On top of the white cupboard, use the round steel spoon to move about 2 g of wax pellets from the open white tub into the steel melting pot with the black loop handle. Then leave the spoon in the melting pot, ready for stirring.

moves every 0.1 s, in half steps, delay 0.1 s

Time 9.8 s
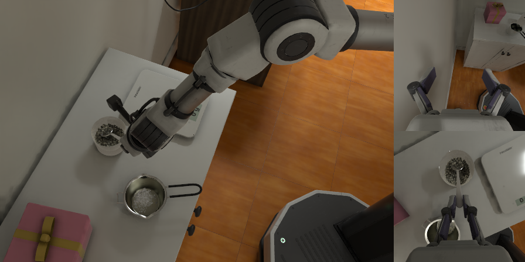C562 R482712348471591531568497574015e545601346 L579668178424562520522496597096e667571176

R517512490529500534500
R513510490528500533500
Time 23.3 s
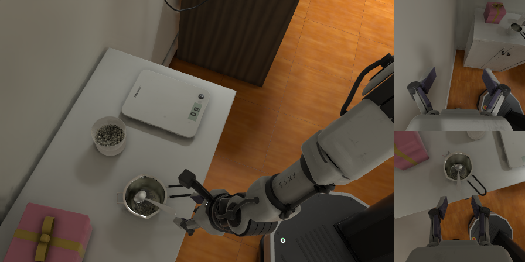C562 R517698304459587527554499584053e573581305 L579668178424562520522496597096e667571176

R503498503
hold
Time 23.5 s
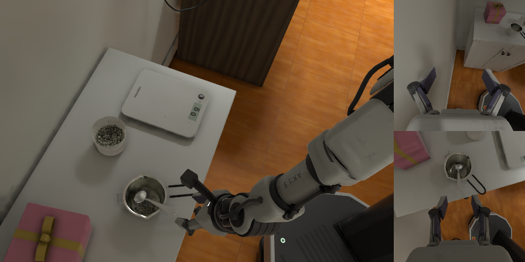C562 R518697303459587527554499584053e574580305 L579668178424562520522496597096e667571176

hold
hold
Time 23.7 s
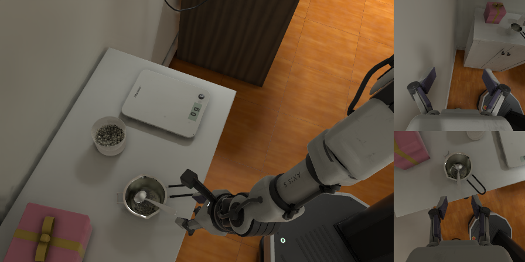C562 R518697304460587527554499584053e574580305 L579668178424562520522496597096e667571176

hold
hold
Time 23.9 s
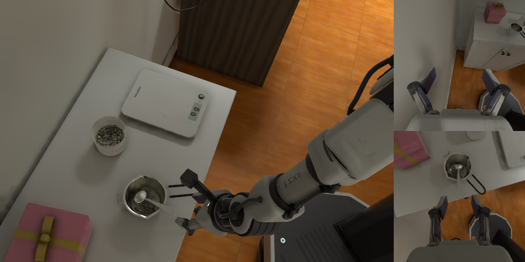C562 R518697304460587527554499584053e574580305 L579668178424562520522496597096e667571176

hold
hold
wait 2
